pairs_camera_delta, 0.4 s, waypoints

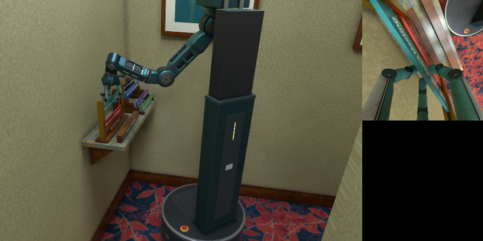R -377 -113 1564, -12 89 45, 37 46 -81, 26, tips 0 -21 152, 19 11 153, -18 11 152. Base. Camera 1529, 5 -91 -42

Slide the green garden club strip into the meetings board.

position x=+0 y=-8 z=-4 grip=-1 thumb thumb_x=+0 thumb_y=+0 thumb_z=+0 index index_x=-1 index_y=+0 index_z=+0 middle middle_x=+0 middle_y=+0 middle_z=+0 | base forward=+0 left=+0 turn_left=+0.0
